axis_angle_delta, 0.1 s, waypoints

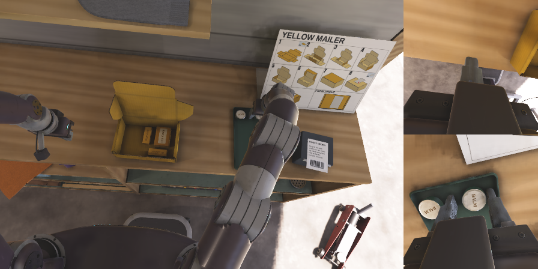R 593 -411 21, 17 0 -98, -2 -100 0, 54. L 410 247 121, 10 0 -99, -2 -100 0, 0. Base. Camera 160 -134 844, 37 -6 -93, 5 -100 8

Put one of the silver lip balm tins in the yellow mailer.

right position: 0.0 0.0 0.0; rotation: 0.67 -0.31 0.67 0.2; gripper: 3.4
left position: 0.0 0.1 0.0; rotation: -0.93 0.38 0.06 0.1; gripper: 0.0
base: 0.0 0.0 0.0
